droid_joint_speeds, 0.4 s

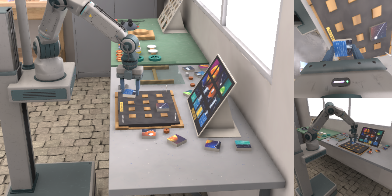R joints 67 37 39 101 -28 53 -91, 461 -321 101, 0 1 -100, 97 -26 -1, 55. Torso joints 524. Base. Camera 406 -1975 822, 7 91 -41, 100 -8 0

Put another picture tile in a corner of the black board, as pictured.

[0.12, 0.42, 0.04, -0.46, -0.24, 0.15, -0.68, 0.57, -0.001, 0.000, 0.000, 0.000]
